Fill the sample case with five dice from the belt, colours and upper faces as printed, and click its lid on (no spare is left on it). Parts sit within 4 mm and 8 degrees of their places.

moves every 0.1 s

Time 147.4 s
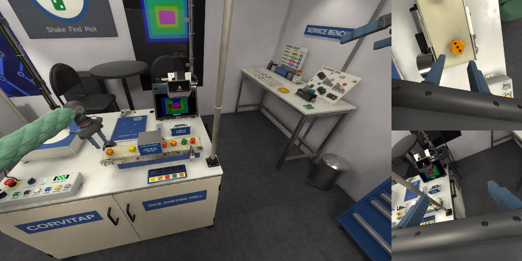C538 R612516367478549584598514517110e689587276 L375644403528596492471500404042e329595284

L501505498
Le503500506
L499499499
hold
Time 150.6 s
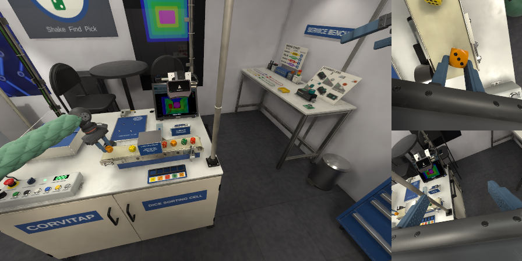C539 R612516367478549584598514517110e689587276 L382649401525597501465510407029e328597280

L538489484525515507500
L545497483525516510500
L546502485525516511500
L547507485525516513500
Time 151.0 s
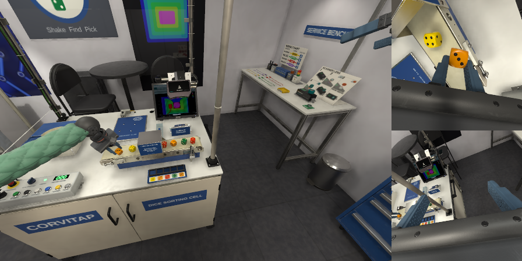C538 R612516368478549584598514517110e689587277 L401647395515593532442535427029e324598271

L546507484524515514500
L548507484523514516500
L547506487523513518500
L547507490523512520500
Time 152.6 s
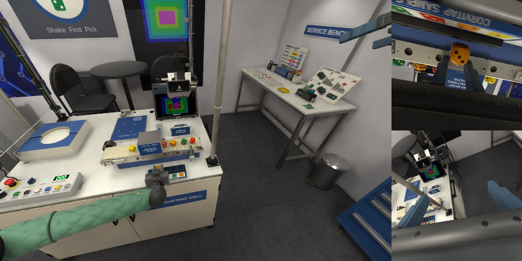C538 R612516368478549584598514517110e688586276 L451669388482529594402501481029e349633281

L499499499
L499498499
L499494499502500501500
L500489499505500501500
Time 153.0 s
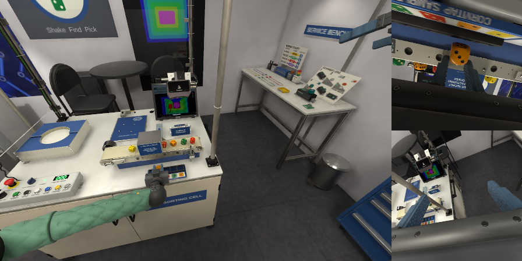C538 R612516368478549584598514517110e688586276 L451668388482528594402500481029e348633281

L500488499511500502500
L500490499516500503500
L500495497517500503500
L499499496514500503500
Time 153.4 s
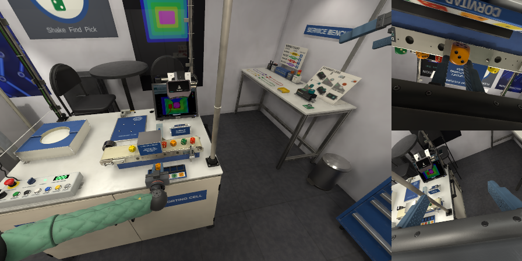C538 R612516368478549584598514517110e688586276 L451665388481509598402500481029e350636280

L499503497509500502500
L499504499
L499503499
hold
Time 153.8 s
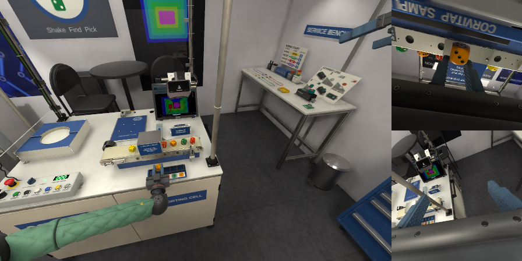C538 R612516368478549584598514517110e688586276 L451667387481501598402500481029e351638279

hold
hold
L499500500
L499502501
L499503501
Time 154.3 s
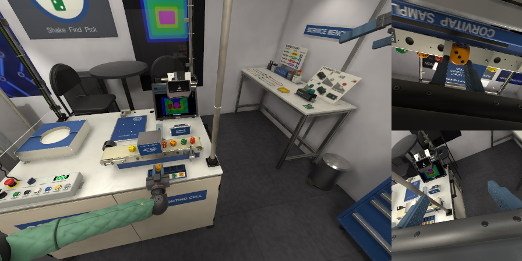C538 R612516368478549584598514517110e688586276 L451668388481501598402500481029e351638279

L499503500e502499505
L499504500
L499504501
L499505501
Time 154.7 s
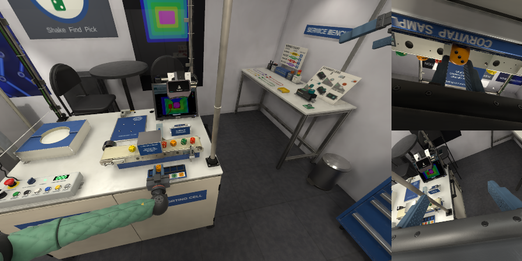C538 R612516368478549584598514517110e688586276 L451670388481501598402500481029e352638279

L500505500
L500505498
L500505498
L499505499
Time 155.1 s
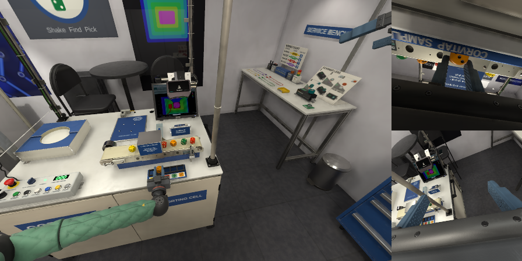C538 R612516368478549584598514517110e688586276 L451672388481501598402500481029e352639279

L499505499
L499504499
hold
hold
L499499499500500500514
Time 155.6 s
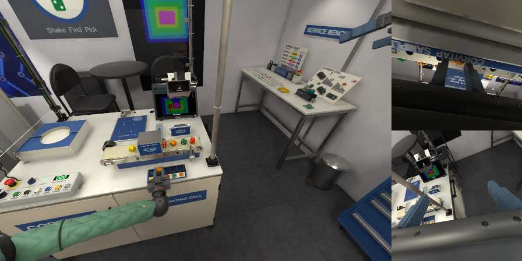C538 R612516368478549584598514517110e688586277 L451674389481501598402500481029e353640279

L499499499500500500508
hold
hold
L500497497
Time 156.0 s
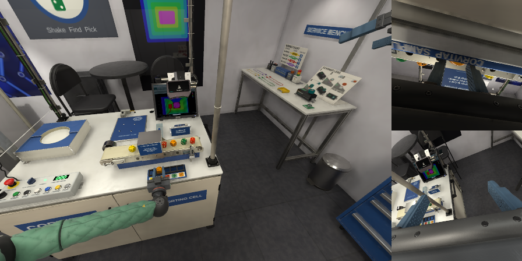C538 R612516368478549584598514517110e688586276 L450674389481501598402500481037e353640279

L501493492
L503489486
L504484479
L504479474499500499500e494496496
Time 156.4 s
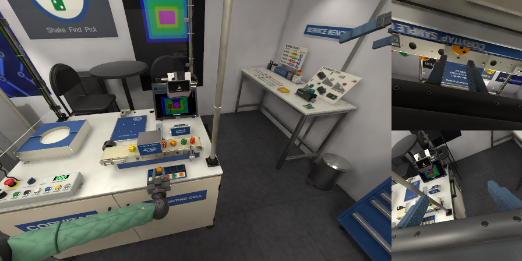C538 R612516368478549584598514517110e688586276 L452670383481501598402500481037e351640277

L503478476496500496500
L499476484491499491500
L491470494485497484500
L484464504480495480500
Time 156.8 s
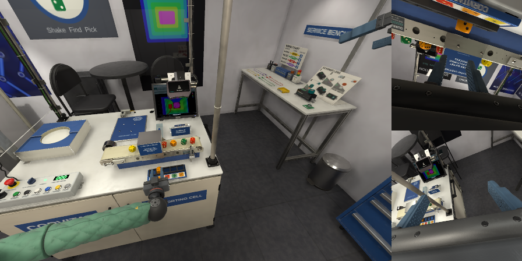C538 R612516368478549584598514517110e688586277 L451660377481516597403510479037e347636275

L480463511478493478500
L477465514478492478500e490476514
L475468515478490480500
L474470517478489481500
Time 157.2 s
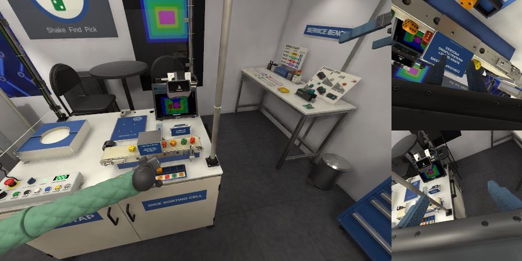C538 R612516368478549584598514517110e688586277 L442646383480552583413530461037e341626278

L472473520477487481500
L471477522477486481500
L471481524477484483500
L470484526476483484500
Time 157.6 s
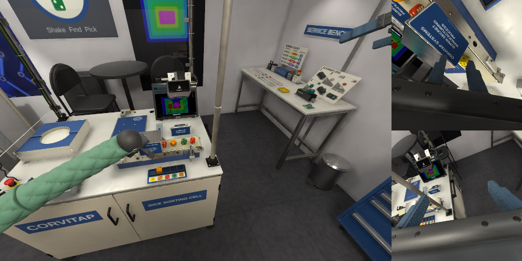C538 R612516368478549584598514517110e688586276 L430636393484580557432533434037e342620286

L470490526475482486500
L470496526475481488500
L473503523475481490500e520491532
L478510518478483492500e512481529
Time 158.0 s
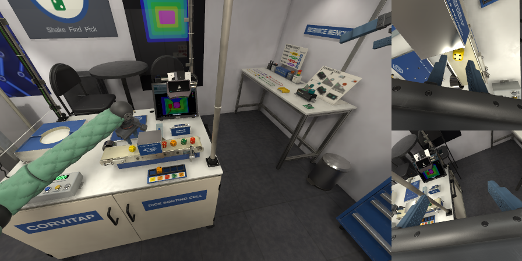C538 R612516368478549584598514517110e688586276 L418635404490597520459514410037e348616297

L484517511484487495500e505479521
L489520505490491497500e502485513
L494516500e502495506
L497509499
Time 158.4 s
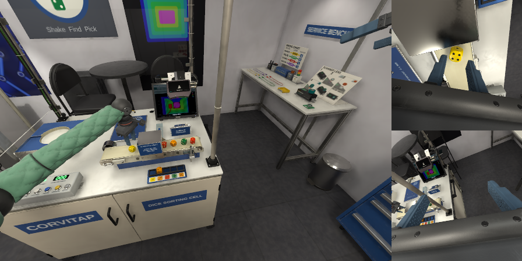C539 R612516367478549584598514517110e688586276 L414643407494600502472500404037e348610302

L499504498
hold
hold
hold
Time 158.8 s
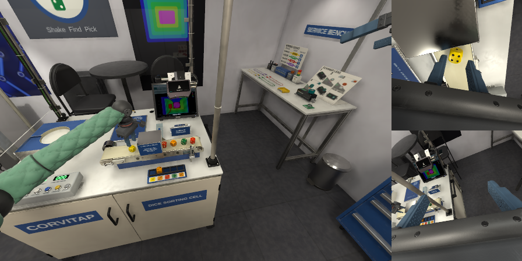C538 R612516367478549584598514517110e688586276 L414644407493600502472501404037e348610302

L499507499500500500505
L498514499
L497519499
L496518500
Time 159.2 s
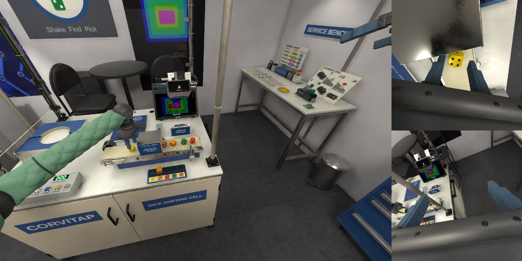C539 R612516367478549584598514517110e688586276 L413649407493600502472500404042e348612301

L497517499
L498513499
L499509499
L499505500
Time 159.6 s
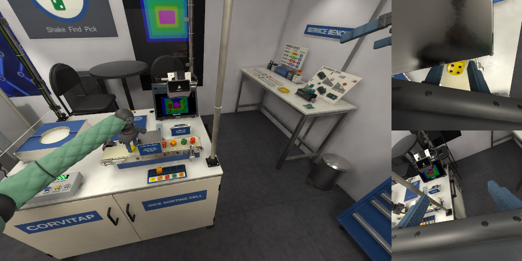C539 R612516367478549584598514517110e688586276 L412656408493600502472500404042e349615299

hold
L499500499
hold
hold
L499498498500500500460
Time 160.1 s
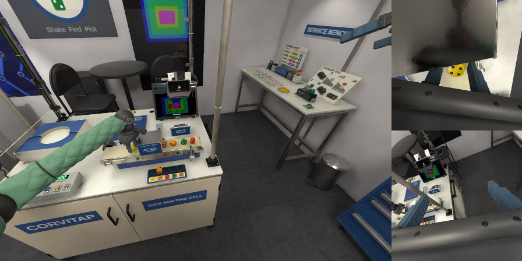C539 R612516367478549584598514517110e688586276 L412657408493600502472500404042e349615299

L499498499500500500460
L499499499500500500460
L499499499500500500490
L500494498500500500490
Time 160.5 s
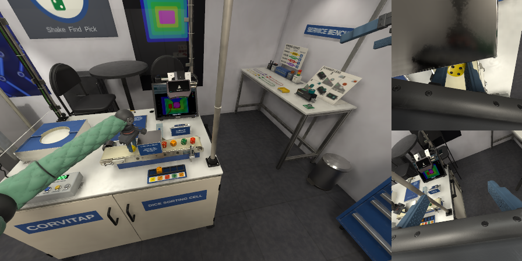C539 R612516367478549584598514517110e688586276 L412656408493600502472500404029e349615300

L500487499501499500490
L500480498504495500500
L500477494510487500500
L501479488517479500500
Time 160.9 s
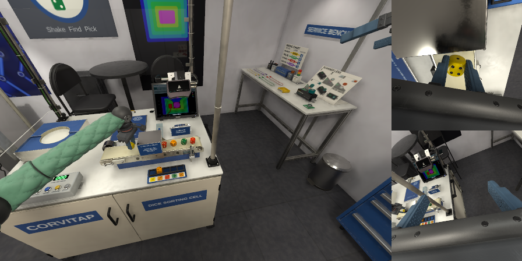C539 R612516367478549584598514517110e688586276 L413649406492599511485510402029e347614298

L501484482521474499500
L502490479524472497500
L504495479525472494500
L508499480526473492500
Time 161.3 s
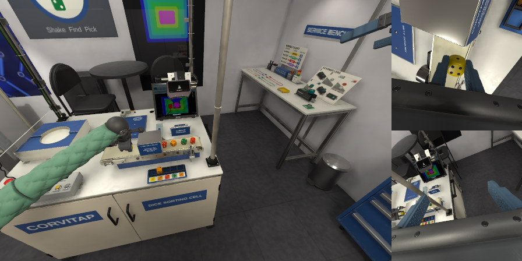C538 R612516367478549584598514517110e689586276 L414645399487590541526543413029e341620284

L510502481526473490500
L512503482527475487500
L514505482527476485500
L516507483527478483500
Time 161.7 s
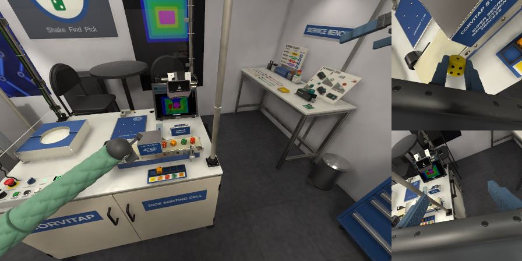C538 R612516368478549584598514517110e688586276 L420647391483572567562561450029e342634269

L519510486528480482500
L522513488528481480500
L522515490528483479500
L523516492528486478500
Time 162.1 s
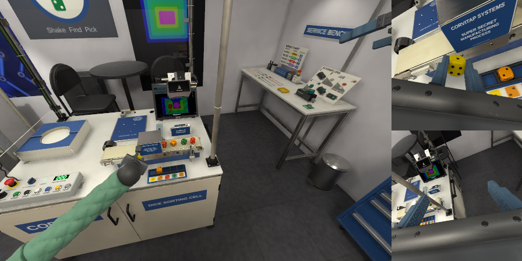C538 R612516368478549584598514517110e688586277 L429652387481547586587549493029e353653252

L524519492529488476500e550550455
L523519495528491476500e554546456
L521521498527493476500e560543458
L516523499523495479500
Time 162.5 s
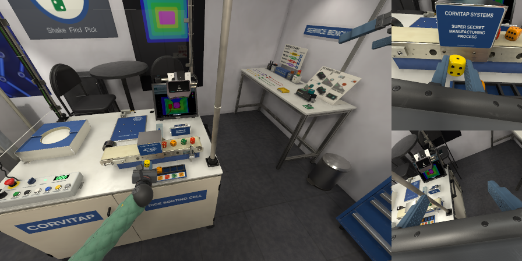C538 R612516368478549584598514517110e688586277 L438661386480517597598513517029e375673233

L510525498517498485500
L504521498510499491500
L500516499
L499509500501500499500
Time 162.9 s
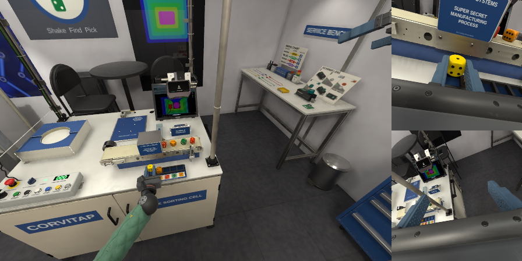C538 R611516368478549584598514517110e688586277 L440669386480507598598500520029e389680223

hold
L499500499
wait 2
L499500499
L499502500
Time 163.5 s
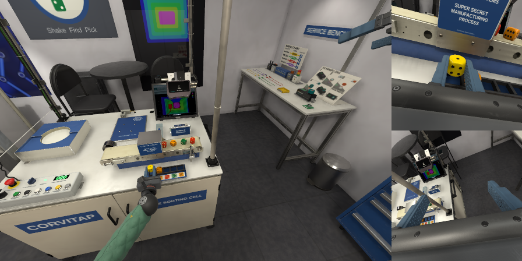C538 R612516368478549584598514517110e688586277 L440670386481507598598500519029e389681223

L499504500
L500504500
L500504500e501500505
L500504501
